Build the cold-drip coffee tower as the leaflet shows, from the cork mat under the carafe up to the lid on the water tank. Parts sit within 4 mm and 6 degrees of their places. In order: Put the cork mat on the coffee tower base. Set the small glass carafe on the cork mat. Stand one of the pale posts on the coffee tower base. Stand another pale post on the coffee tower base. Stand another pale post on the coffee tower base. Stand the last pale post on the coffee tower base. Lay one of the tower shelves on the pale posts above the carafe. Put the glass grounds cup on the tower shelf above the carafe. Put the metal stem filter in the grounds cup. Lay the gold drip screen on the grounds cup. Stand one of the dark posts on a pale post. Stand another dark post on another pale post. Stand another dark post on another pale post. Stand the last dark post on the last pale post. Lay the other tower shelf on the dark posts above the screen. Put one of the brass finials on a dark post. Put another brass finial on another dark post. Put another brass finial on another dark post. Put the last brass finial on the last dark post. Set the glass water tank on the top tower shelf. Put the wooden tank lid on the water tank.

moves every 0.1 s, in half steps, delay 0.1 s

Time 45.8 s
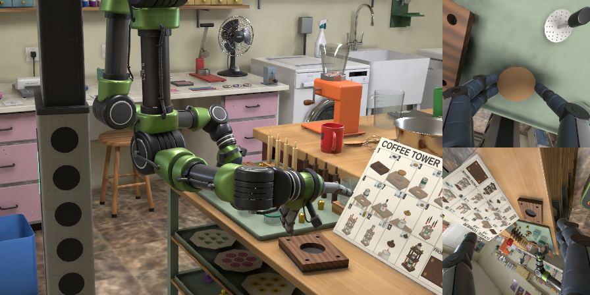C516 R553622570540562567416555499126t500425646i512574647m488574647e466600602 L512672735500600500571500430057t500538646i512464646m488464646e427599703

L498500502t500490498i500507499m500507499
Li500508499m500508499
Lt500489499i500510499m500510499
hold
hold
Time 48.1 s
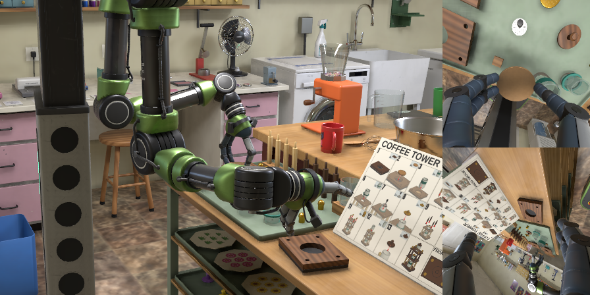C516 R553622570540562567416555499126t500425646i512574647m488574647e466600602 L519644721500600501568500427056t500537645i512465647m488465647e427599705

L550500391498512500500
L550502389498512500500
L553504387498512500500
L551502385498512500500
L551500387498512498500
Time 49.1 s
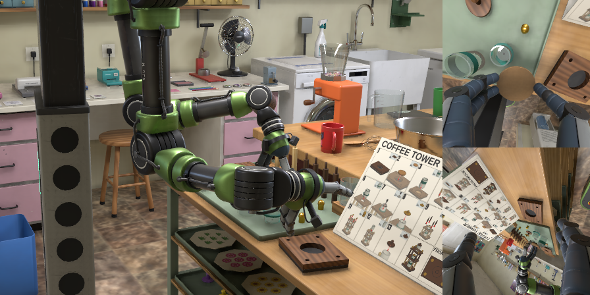C516 R553622570540562567416555499126t500425646i512574647m488574647e466600602 L542644671500600501553501415055t500537645i512465647m488465647e450599706

L551506387498514500500
L550514391498512498500
L550526395498512498500
L546544402
L541560411
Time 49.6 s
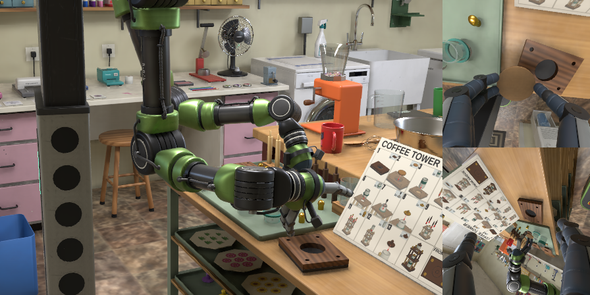C516 R553622569540562567416555499126t500425646i512574647m488574647e466600602 L554647647500600501544501410055t500537645i512465647m488465647e467594696

L534568429
L527566446
L518552466
L509534479
L503518492
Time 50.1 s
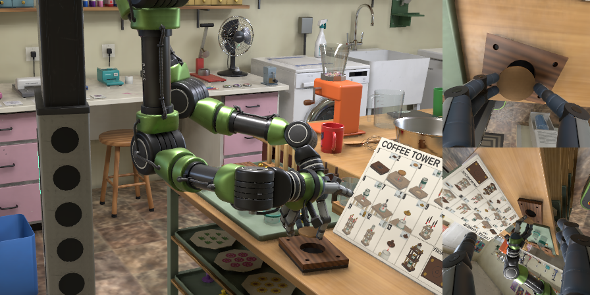C516 R553622569540562567416555499126t500425646i512574647m488574647e466600603 L562660631500600500543500410055t500537645i512465647m488465647e479586686

hold
hold
hold
L498504502
L500510502
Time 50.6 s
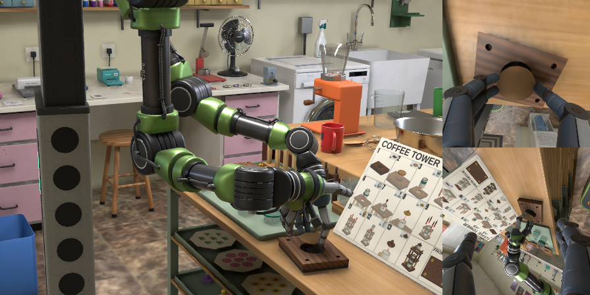C516 R553622570540562567416555499126t500425646i512574647m488574647e466600603 L563663630501600500543500410055t500537645i512465647m488465647e481585685

L500514502
L500516502
L498516502
L498514502
hold
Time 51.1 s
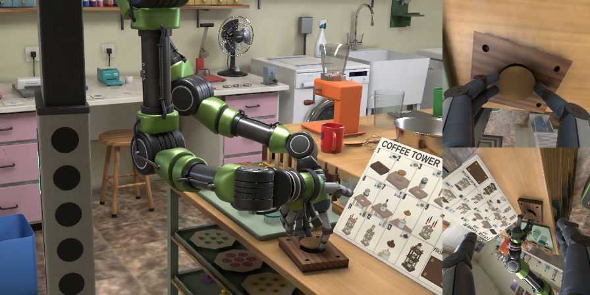C516 R553622569540562567416555499126t500425646i512574647m488574647e466600603 L563666630500600500543500410055t500537645i512465647m488465647e482584684

L498502500
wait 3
L498500502
L498502502
hold
hold
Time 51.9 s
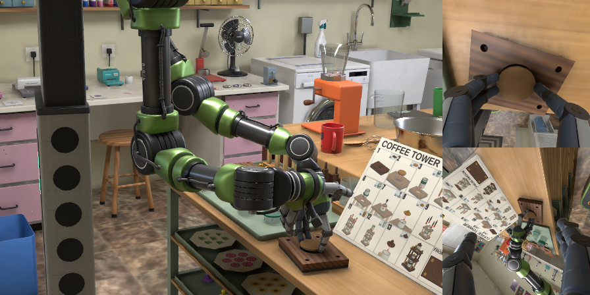C516 R553622570540562567416555499126t500425646i512574647m488574647e466600603 L563667630501600500543500410055t500537645i512465647m488465647e483584684

hold
Lt500492499i500507499m500507499
Lt500497500i500503500m500502500
Lt500501500i500499500m500499500
Lt500502500i500498500m500498500
Lt500503500i500497500m500497500
Lt500504500i500496500m500496500
Lt500509500i500490500m500490500
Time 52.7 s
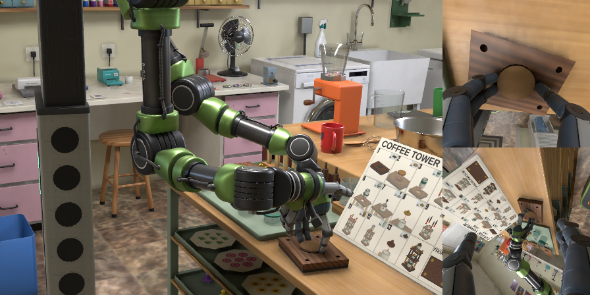C516 R553622570540562567416555499126t500425646i512574647m488574647e466600603 L563668630501600500543500410061t500540645i512462647m488462647e483584684

hold
hold
hold
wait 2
L498490502t500502500i500498500m500498500
L497478504
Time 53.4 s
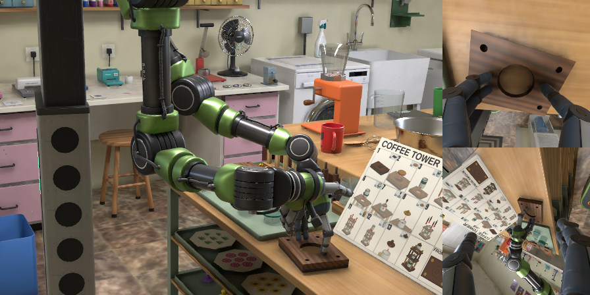C516 R553622570540562567416555499126t500425646i512574647m488574647e466600603 L563668630501600500543500410078t500548645i512453647m488453647e483584684

L495458507
L490440515
L482424525
L475414541
L466420561
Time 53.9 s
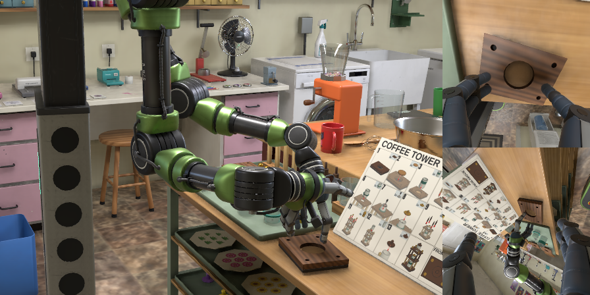C516 R553622569540562567416555499126t500425646i512574647m488574647e466600603 L562658632501600500543499410082t500550645i512451647m488452647e478587687

L457432580500498502500
L448458595502496502500
L445478604
L444494606502496500500
L447500605500496500500
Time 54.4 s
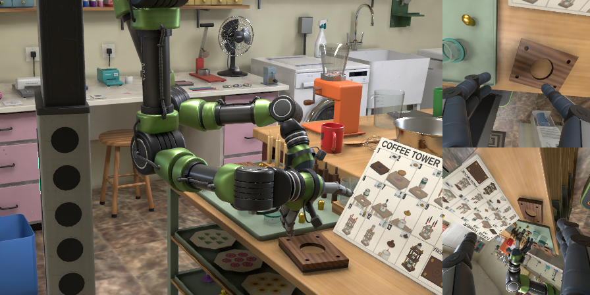C516 R553622570540562567416555499126t500425646i512574647m488574647e466600603 L553646648501600500544500410082t500550645i512451647m488451647e465595697

L447500603500496500500
L445500602500496502500
L440500606502496502500
L438500607502496500500
L438502607502496500500
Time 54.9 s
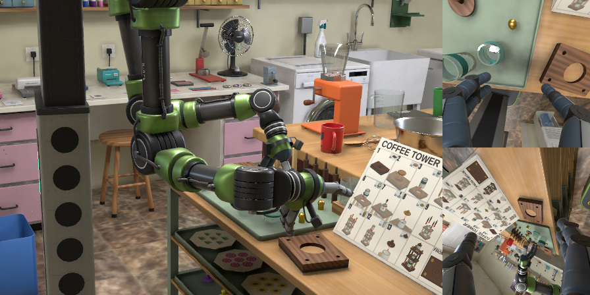C516 R553622570540562567416555499126t500425646i512574647m488574647e466600602 L541646671501600499547499412082t500550645i512451647m488451647e449599706

L441502602500496500500
L448504597500496500500
L453508590502496500500
L462516573
L469526554502498502500
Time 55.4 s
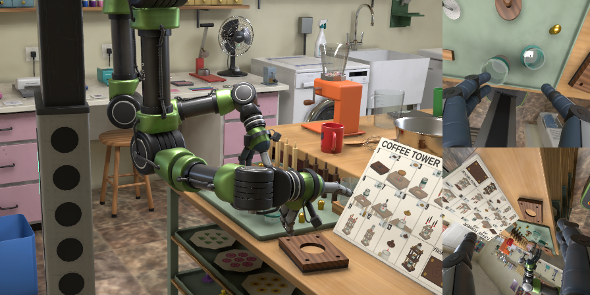C516 R553622570540562567416555499126t500425646i512574647m488574647e466600602 L529646693501600499550499413082t500550645i512451647m488451647e434600709

L476534535
L484540522
L490544513
L495544505
L498540502
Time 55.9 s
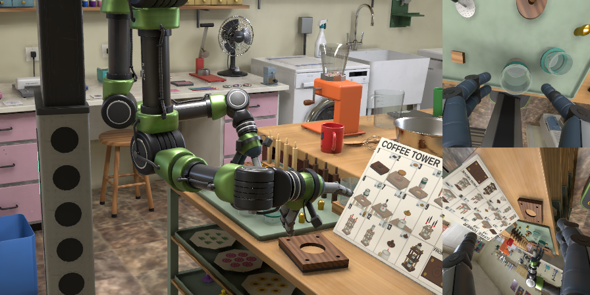C516 R553622570540562567416555499126t500425646i512574647m488574647e466600602 L525654701500600500550500414082t500550645i512451647m488451647e430600708

L498530500
L498516500
hold
hold
hold
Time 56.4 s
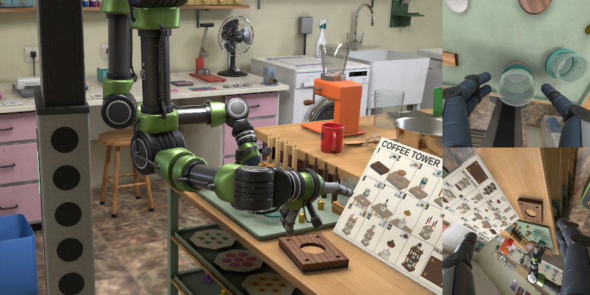C516 R553622570540562567416555499126t500425646i512574647m488574647e466600602 L524660701500600500550500414082t500550645i512451647m488451647e430600708

L504498503
L505498505
L505498505
hold
hold
L498500500
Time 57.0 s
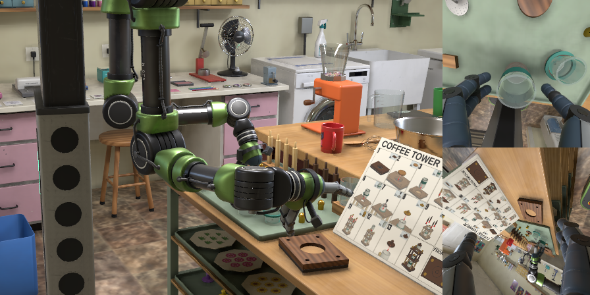C516 R553622570540562567416555499126t500425646i512574647m488574647e466600602 L525660702500600500550500414082t500550645i512451647m488451647e431600708

hold
Lt500495500i500504500m500504500
Lt500487500i500512500m500512500
Lm500512500
Lt500488500i500512500m500512500
Lt500488500i500512500m500512500
Lt500488500i500512500m500512500
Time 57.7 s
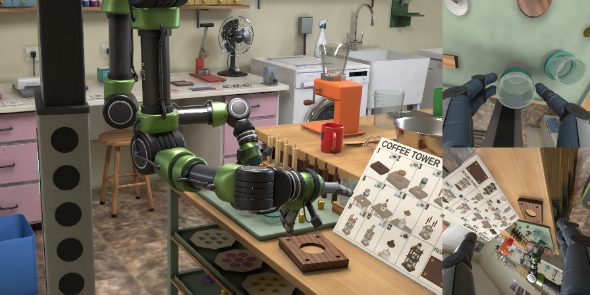C516 R553622570540562567416555499126t500425646i512574647m488574647e466600602 L526660702500600500550500414057t500537645i512463647m488463647e431600708

Lt500498499i500500499m500502499
Lt500492498i500503499m500506498
Lt500486496i500508498m500511497
Li500510498m500512498
Lt500484496i500512497m500515497
Lt500485497i500512498
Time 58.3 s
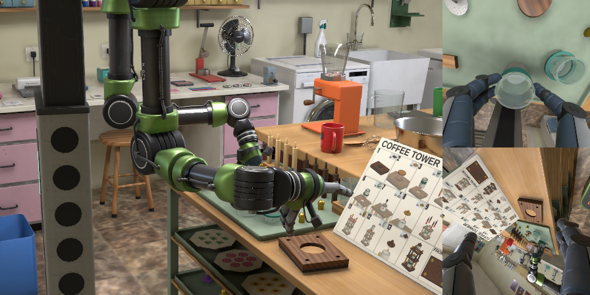C516 R553622570540562567416555499126t500425646i512574647m488574647e466600602 L525660702500600500550500414049t500533645i512468646m488466647e431600708

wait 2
L498490500
L498478500
L496464499
L496450499
L498428498
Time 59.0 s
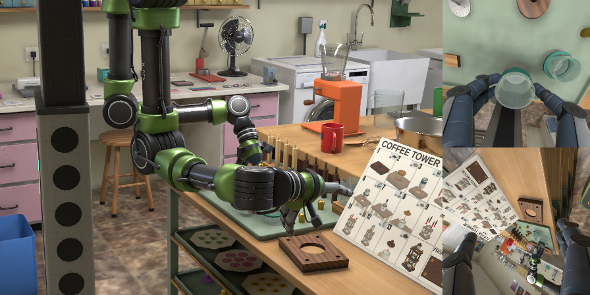C516 R553622570540562567416555499126t500425646i512574647m488574647e466600602 L526657702500600500550500414049t500533645i512468647m488466647e431600708

L502408490
L517408468
L532422442500502500500
L546452416
L551476399500504500500
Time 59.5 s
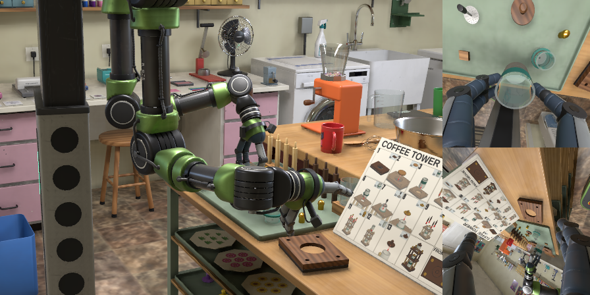C516 R553622570540562567416555499126t500425646i512574647m488574647e466600602 L528640697500600500550500414049t500533645i512468647m488466647e435600709

L554492391
L556496392498504500500
L556498394498504500500
L553500395498504498500
L551500397498504498500
